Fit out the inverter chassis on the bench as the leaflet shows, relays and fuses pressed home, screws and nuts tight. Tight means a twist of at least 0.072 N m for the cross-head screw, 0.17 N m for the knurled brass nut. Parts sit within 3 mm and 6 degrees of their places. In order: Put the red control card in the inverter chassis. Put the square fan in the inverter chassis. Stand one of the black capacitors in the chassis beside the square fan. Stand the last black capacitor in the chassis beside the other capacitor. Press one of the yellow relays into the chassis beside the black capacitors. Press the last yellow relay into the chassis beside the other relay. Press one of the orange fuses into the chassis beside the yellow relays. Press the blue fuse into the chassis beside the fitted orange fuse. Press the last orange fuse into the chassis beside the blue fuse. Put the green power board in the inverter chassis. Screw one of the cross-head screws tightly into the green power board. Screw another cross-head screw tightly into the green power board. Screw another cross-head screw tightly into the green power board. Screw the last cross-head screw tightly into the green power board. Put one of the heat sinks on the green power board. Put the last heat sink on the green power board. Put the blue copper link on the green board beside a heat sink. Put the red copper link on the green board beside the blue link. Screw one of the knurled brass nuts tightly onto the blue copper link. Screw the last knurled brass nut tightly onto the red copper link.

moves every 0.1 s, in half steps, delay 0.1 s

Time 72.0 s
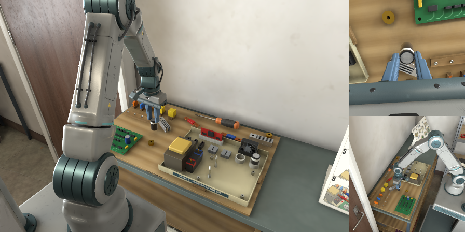C535 R480656466500600501417499555026e466533408

R600500451
R598498450500498500500
R594498449
R594500449498498499500
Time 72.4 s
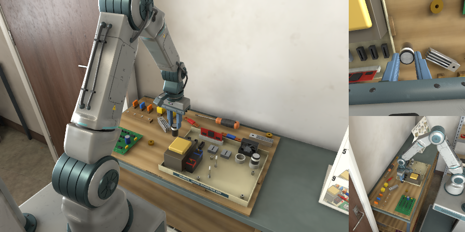C535 R502656455499600501416499554026e476532402

R597502449
R597500449500498500500
R595498448
R596496451
